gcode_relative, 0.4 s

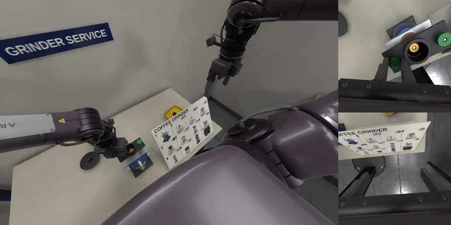R 283 -427 463, 0 0 -100, 0 -100 0, 110. L 405 18 215, 0 0 -100, -55 -83 0, 25. Base. Camera 115 -50 752, 50 -39 -77, -62 -79 0

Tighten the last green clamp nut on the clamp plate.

T2 G91 G1 X-0.1 Y1.1 Z0.7 A-0.5 B0.2 C-51.4 S0.2
